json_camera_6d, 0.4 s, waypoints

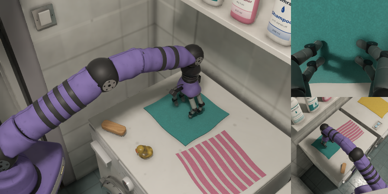R 161 38 1254, 2 71 71, -62 -55 56, 62, tips 18 -39 147, 18 39 147, -18 39 147, -18 -39 147. Camera 941, -2 -71 -71
{"arm": {"position": [0.161, 0.038, 1.254], "rotation": [-0.784, 0.448, -0.430, -0.621, -0.547, 0.562], "gripper": 0.062, "thumb": [0.018, -0.039, 0.147], "index": [0.018, 0.039, 0.147], "middle": [-0.018, 0.039, 0.147], "ring": [-0.018, -0.039, 0.147]}}

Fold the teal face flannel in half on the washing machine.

{"arm": {"position": [0.161, 0.046, 1.261], "rotation": [-0.784, 0.448, -0.430, -0.621, -0.547, 0.562], "gripper": 0.062, "thumb": [0.018, -0.039, 0.147], "index": [0.018, 0.039, 0.147], "middle": [-0.018, 0.039, 0.147], "ring": [-0.018, -0.039, 0.147]}}
